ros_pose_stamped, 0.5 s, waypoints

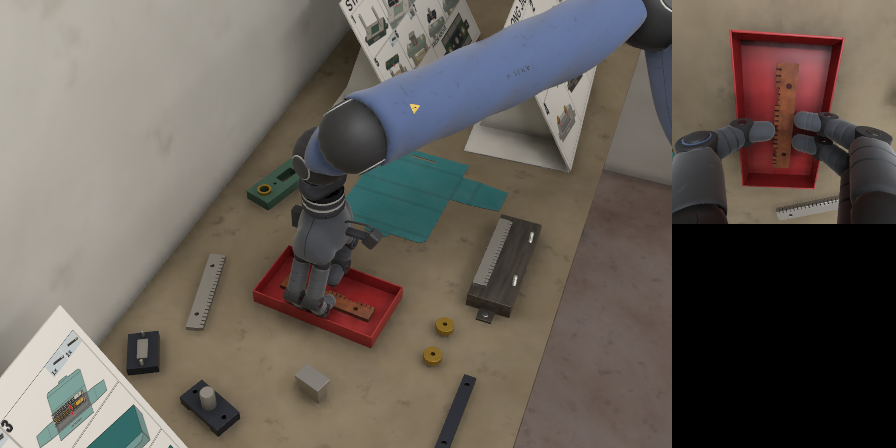R 695 62 21, -1 0 -100, -27 96 0, 21, tips 0 -22 159, 15 21 161, -15 21 161. Base. Camera 86 670 987, 50 -52 -69, -73 -69 -1
pose: {position: {x: 0.6952, y: 0.0615, z: 0.0207}, orientation: {x: 0.134, y: -0.991, z: 0.000, w: 0.003}}
gripper: {position: 0.0209}
thumb: {thumb_x: 0.0000, thumb_y: -0.0224, thumb_z: 0.1585}
index: {index_x: 0.0152, index_y: 0.0210, index_z: 0.1614}
middle: {middle_x: -0.0152, middle_y: 0.0211, middle_z: 0.1612}
base: {forward: 0.0000, left: 0.0000, turn_left: 0.000}

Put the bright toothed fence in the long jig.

pose: {position: {x: 0.6947, y: 0.0622, z: 0.0305}, orientation: {x: 0.134, y: -0.991, z: 0.000, w: 0.003}}
gripper: {position: 0.0307}
thumb: {thumb_x: 0.0000, thumb_y: -0.0275, thumb_z: 0.1585}
index: {index_x: 0.0152, index_y: 0.0259, index_z: 0.1605}
middle: {middle_x: -0.0152, middle_y: 0.0259, middle_z: 0.1603}
base: {forward: -0.0001, left: 0.0001, turn_left: 0.000}
